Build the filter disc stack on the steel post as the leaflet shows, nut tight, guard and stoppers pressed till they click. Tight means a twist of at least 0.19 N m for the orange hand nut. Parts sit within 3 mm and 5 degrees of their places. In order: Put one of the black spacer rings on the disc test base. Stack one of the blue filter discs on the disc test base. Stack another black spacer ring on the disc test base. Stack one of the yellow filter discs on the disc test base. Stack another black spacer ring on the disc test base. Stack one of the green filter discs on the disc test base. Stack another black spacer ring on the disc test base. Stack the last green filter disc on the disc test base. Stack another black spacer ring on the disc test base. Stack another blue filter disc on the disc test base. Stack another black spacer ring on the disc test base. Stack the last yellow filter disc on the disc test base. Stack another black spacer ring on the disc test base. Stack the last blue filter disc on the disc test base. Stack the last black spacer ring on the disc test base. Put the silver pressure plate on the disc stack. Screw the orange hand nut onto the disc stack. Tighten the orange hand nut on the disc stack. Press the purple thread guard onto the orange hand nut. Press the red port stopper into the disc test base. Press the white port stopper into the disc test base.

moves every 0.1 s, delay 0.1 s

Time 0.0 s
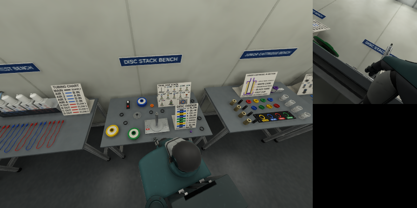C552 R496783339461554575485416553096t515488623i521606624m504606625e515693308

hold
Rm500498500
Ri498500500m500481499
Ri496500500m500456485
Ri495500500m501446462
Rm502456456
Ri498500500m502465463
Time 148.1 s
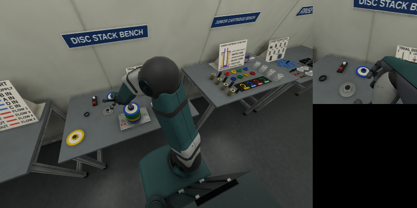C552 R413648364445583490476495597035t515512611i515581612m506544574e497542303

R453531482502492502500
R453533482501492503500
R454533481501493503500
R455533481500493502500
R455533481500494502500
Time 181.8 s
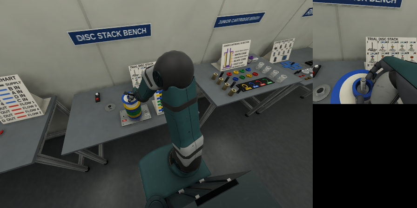C552 R449650384439579507511500599025t517518608i517572608m506545563e509540307

R501519500
R501511500
hold
hold
hold
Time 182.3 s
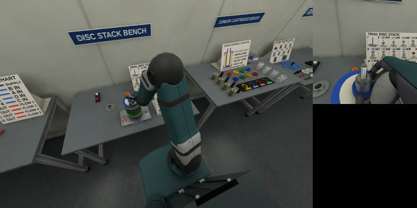C552 R449658384439579507511499599025t517518608i517572608m506545563e505543312

Rt499511497i502488496
R500498500t500503499i501497499
R500497500t500499500i500501500
R501493499t499496501i499504500
R508484498500502501500t499494504i499508501m500500501
R516475498500503500500t498491508i498511506m500499505
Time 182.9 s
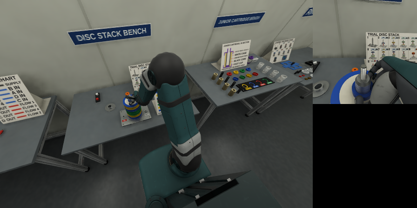C552 R449656383439579507511500599029t517515609i516575608m506545563e507541310

R523471498500503499500t499497503i499507505m500498507
R528473499500504498500t499500500i500502503m500499507
R536482501500503495500m500500506
R543491503501503492500t500501499i500499500m500501504
R540497504501502492500
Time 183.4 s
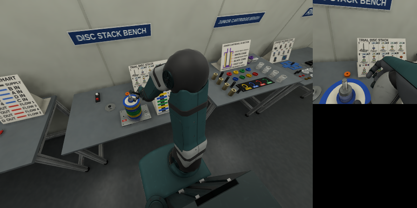C552 R464644383443582511517498598036t515511613i515583614m506543572e518535298

R532499504500502494500m500500501
R519499503500501496500m500500501
hold
hold
hold
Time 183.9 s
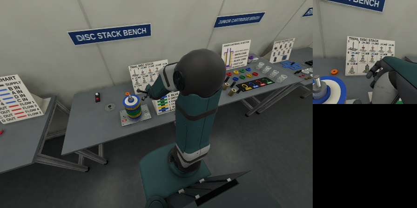C552 R475643384450585513519496598036t515512613i515583614m506544574e521534296

hold
hold
B503500500
B512500499
B525500499
B539500498
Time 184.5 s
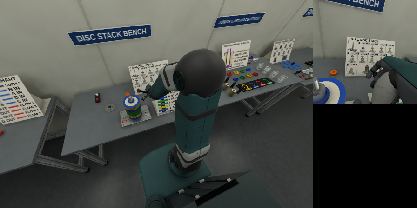C552 R475643385450585513519496598036t515512613i515583614m506544574e520534297

B550500498
B558500497
B563500497
B565500496
B564500496
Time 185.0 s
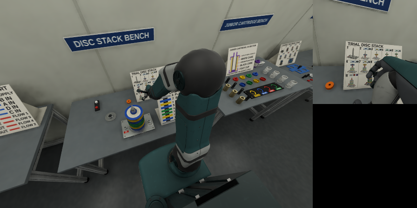C552 R475643384450585513519496598036t515512613i515583614m506544574e522534293

B559500497
B552500498
B542500498
B530500498
B517500499
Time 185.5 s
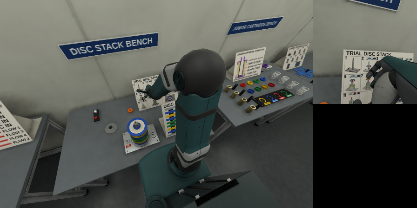C552 R475644384450586513519497598036t515512613i515583614m506544574e521534295

hold
hold
hold
hold
hold
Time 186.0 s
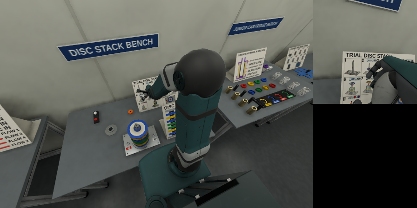C552 R475643384450585513519496598036t515512613i515583614m506544574e521534296

R515507507500502498500
R531515514500505496500
R542520519499506495500
R546521522499506493500i500499500
R548522522498505492500t500500499i500499499
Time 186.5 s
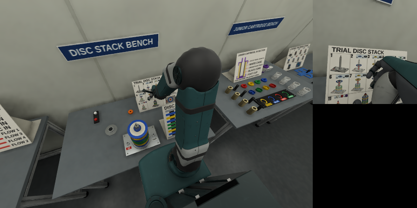C552 R490651392457589516526496596036t515511613i515582614m506544574e522536304

R549523522498505492500
R550522524498503491500
R550522524497502490500t500501500
R551522524497501490500
R550522524497501491500
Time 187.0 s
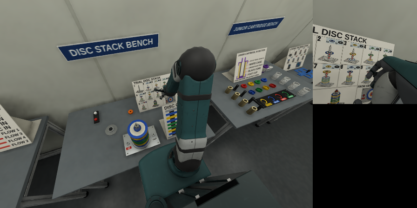C552 R515663403472595513530496595035t515512612i515581613m506544574e527543318

R550521524497501492500t500500499
R550521524497501492500
R550521524497501493500
R550522524498501493500
R548523526498501494500
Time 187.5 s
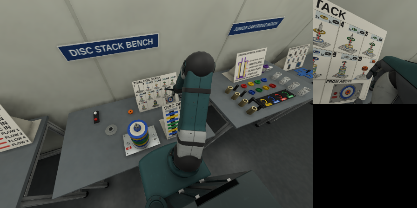C552 R540674416485599508531497595035t515512611i515581613m506544574e536553332

R544525528498500494500
R540528532498499494500
R535531534498497494500
R531533536498496494500
R528534536498496495500
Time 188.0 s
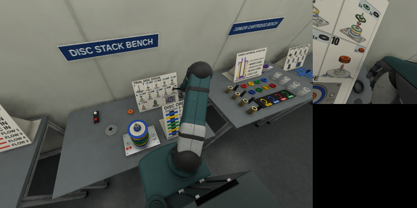C552 R559690433495600502528499596035t515512611i515581613m506544574e545571346

R522530532498496496500
R515524526499497497500
R508513515500498498500
R503505505
R501500501
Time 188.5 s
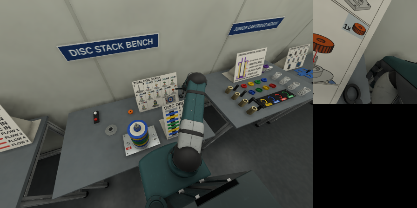C552 R566700443500600499524501597035t515512611i515581613m506544574e548586353

hold
R500502500
R500513500
R501526500
R501531499
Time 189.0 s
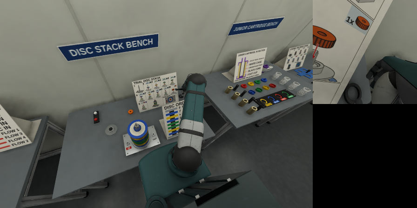C552 R567705444500600499524501597035t515512611i515581613m506544574e549591354

R501526500501500500500t500502499i500499498
R500517499t500503500i500497500m500500499
R500508500t501504496i501496495m500500501
R500504500t500501500i500498500m500499500
R500504500t500503500i501496500m500500498
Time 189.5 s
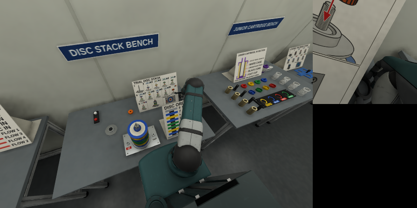C552 R567713444500600500524500597029t516516608i516577609m506543574e549597356

Rt500507499i501494498m500500497
Ri501494497m500500497
Rm500500497
R500500499t501508497i501494497m500500497
R501491498m500500497
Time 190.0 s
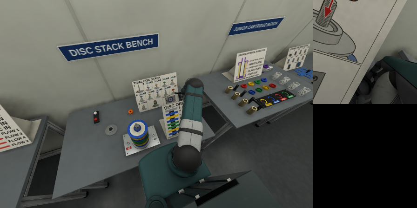C552 R567714443500600500524500597025t515519608i516575608m506544569e549597356

R504480495500501500500t501508497i501492497m500500497
R514477483500503500500i501492498m500500497
R525481470500505500500
R531484463500507500500m500500497
R533485461499508500500
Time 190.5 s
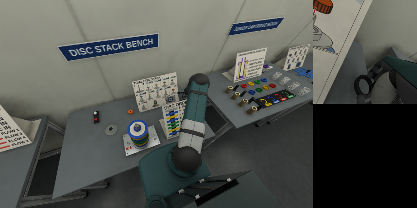C552 R576704433500600501530499595025t516519607i516575607m506544565e553584350

R533487461499508500500
R534488461499508500500m500501499
R535489460499509500500
R535490460500509500500
R534491459500509500500
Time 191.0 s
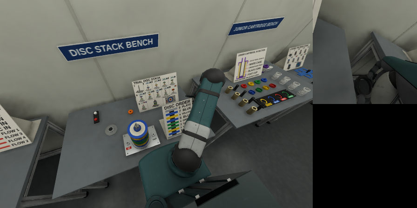C552 R593698413500600501545499590025t516519607i516575607m506544563e562572341

R531492459499509500500
R526494463499507500500
R520495470499506500500
R511497482
R505499493
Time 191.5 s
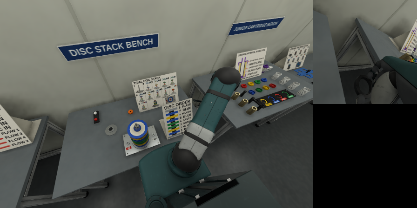C552 R604695396500600500555500584025t516519607i516575607m506544563e567566333

hold
hold
hold
hold
R507500483500503500500
R512500466500506500500
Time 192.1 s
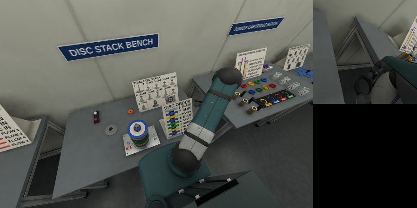C552 R605695395500600500555500583025t516519607i516575607m506544563e568565332

R511502454501508500500
R506505449500508500500
R498511447500507500500
R491514448500506500500
R486518449499505500500
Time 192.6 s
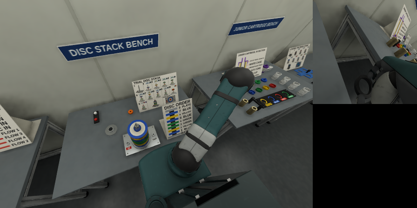C552 R607698371500600501566499575025t516519607i516575607m506544563e573562324

R485521452499505500500
R487524460499504500500
R491525470500503500500
R495524483500502500500
R499521494
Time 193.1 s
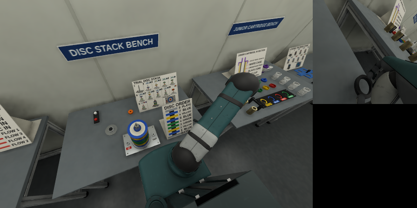C552 R600709351500600500571499570025t516519607i516575607m506544563e580570325

R500513499
hold
hold
hold
Rt501506499i501494499
R501498500t500502500i500498500
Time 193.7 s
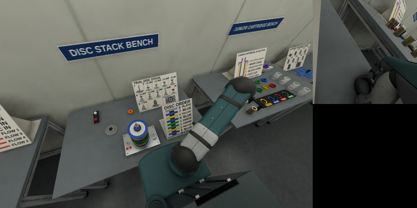C552 R600714350500600500571500570025t516519607i516575607m506544563e582573327

R501497500t500499500i500501500
R500493500t499497501i500503500
R500480500t499496503i499505503
R500467500t498493506i499506506m500499505
R500465498502504501500t499496504i499504505m500500506
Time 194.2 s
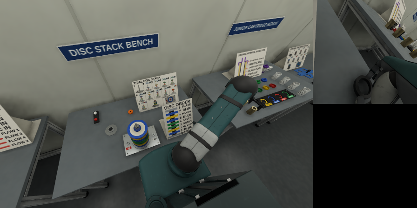C552 R600708350500600500571500570032t515515609i516580610m506544563e578565323

R500471497505507502500t500497502m500500506
R501484496508511503500m500500506
R501496495510514504500t501500500i500499500
R501503495511515505500i500499499m500500503
R500504495511515505500m500500502
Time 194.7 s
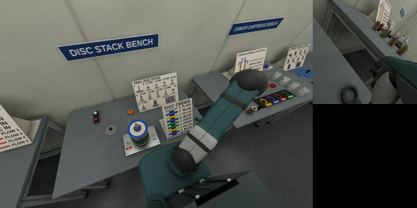C552 R600698349497599513583495556036t515511612i515582614m506544573e577560319

R500503494512515504500
R500503493512515504500t500500499
R500504494512514504500
R501504494512514504500
R501504494512514504500
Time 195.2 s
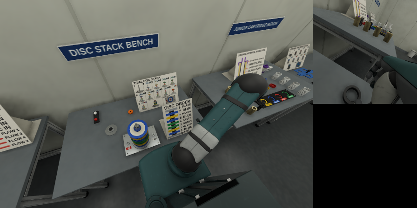C552 R600700347495594535595493531035t515512611i515582613m506544574e582566320

R500504494513514505500
R500504494513514505500
R500504494513513504500
R500504495511511504500
R500503496509509503500
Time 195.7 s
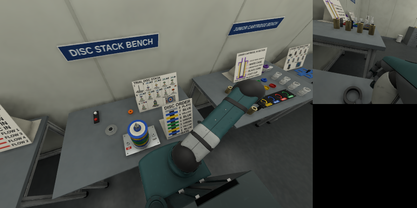C552 R600701344499583556600498505035t515512611i515582613m506544574e587575322

R500502498505505501500
R500501499502502500500
hold
R500500500500500500500
R500501501
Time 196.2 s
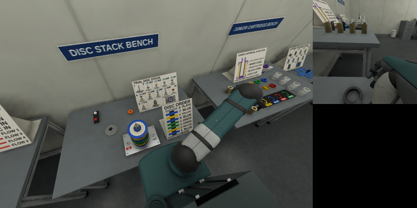C552 R601702344501579562600500499035t515512611i515582613m506544574e588577323

R499510509500498500500
R499520516500496500500
R499524517500496500500
R500522513500497500500t500502498i500498498
R500515506t500503500i501497500m500500499
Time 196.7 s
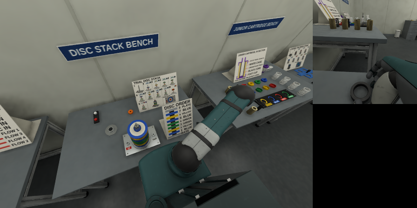C552 R600711350498579562600500504035t516512611i515581612m506544574e589586328

R500508502t500504496i501496495m500499500
R500504500t500502500i500499500m500500499
R499504500t499504500i500497500m500500498
Rt500508499i501494498m500500497
Ri501493497m500500497
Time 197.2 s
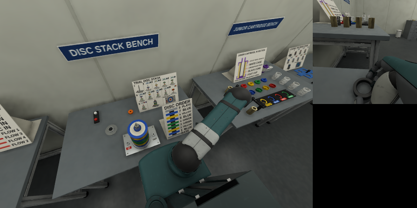C552 R600713351497578562600500505027t517517609i516576609m506543572e590588329

Rm500500497
R500497500t499507497i501494497m500500497
R501489500m500500497
R501479500t500508497i501493498m500500497
R500472500m500500497
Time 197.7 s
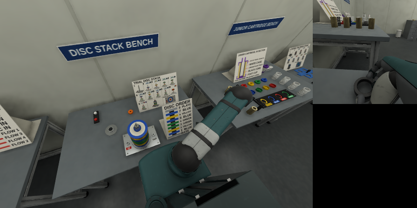C552 R600709351497579562600500505024t516519607i517575607m506544567e588584328

R499471500
R499474500i501492498m500500497
R500482500
hold
Rm500501499
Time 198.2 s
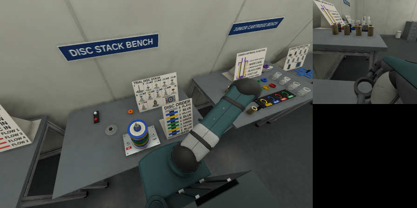C552 R600698351497579562600500504024t516520606i517575608m506544563e584572324

hold
hold
B498500497
B493500489
B486500478
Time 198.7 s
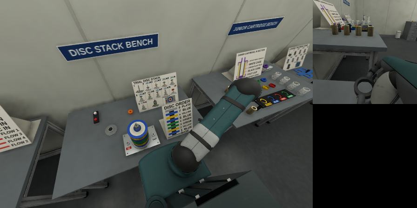C552 R600698350497579562600500505025t516520606i516575608m506545562e584572323

B477501467
R501499499 B470501456
B463502446
B457502438
R500500499 B452503431
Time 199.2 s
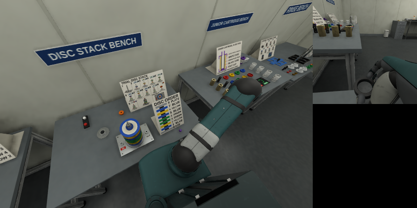C552 R600698350497579562600500504025t516520606i516575608m506545562e584572323

B449503426
B446504421
B443504419
R500499499500500500500 B443504419
Rt502507499 B444504420
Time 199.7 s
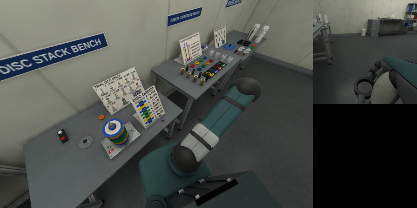C552 R600698350497579562600500504025t516520606i516575608m506545562e583572323

R500500500 B447504422
B450504428
B454503435
B459503442
B466502451
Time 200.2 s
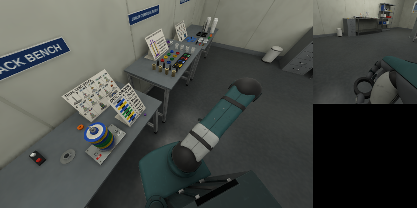C552 R600698351497579562600500504025t517520607i516575608m506545562e583572324

R499500501 B473502462
B480501473
B488501483
R499500501
R499500501
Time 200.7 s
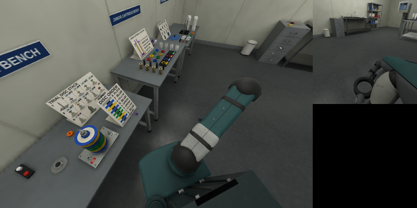C552 R600698351497579562600500505025t517520607i516575608m506545562e583572324

hold
hold
R486497509500495500500 B500500500
R470495520500490500500
R459494527500487500500
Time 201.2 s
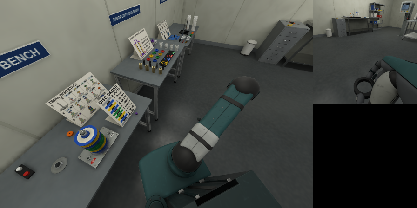C552 R594697354493579561599500511025t517520607i516575608m506545562e580571327

R455493528500485500500
R453493529500484500500
R451492529500484500500
R450492529500484501500
R449492528500484501500
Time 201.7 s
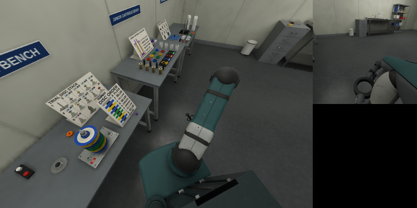C552 R570693368477579557592500538025t517520607i516575608m506545562e563566336

R449491526501484500500
R448490525501484500500
R448490523500485501500
R447489522500485501500
R446488519500485500500
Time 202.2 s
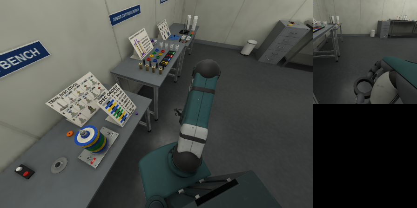C552 R544688380462579548579500562025t517520607i516575608m506545562e544561338

R445488515500485500500
R444487510500485501500
R444485506500485501500
R444484501500486500500
R444484497500486500500
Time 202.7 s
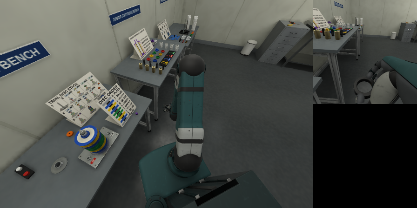C552 R516681384451579537560500580025t518520607i516575608m506545562e527554333

R444483493500486501500
R444482490500486501500
R445482488500486500500
R446482486500486500500
R447482483500486500500t500507499i501492497
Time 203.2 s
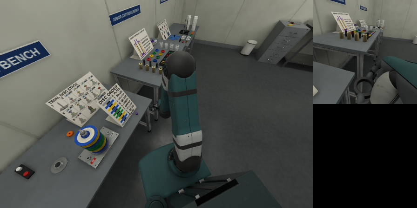C552 R489672379443579523538499593025t518520607i516575608m506545562e515547322

R448482481500486501500
R449481479500486501500
R449481477500486500500
R450481474499486500500
R451481472499486501500
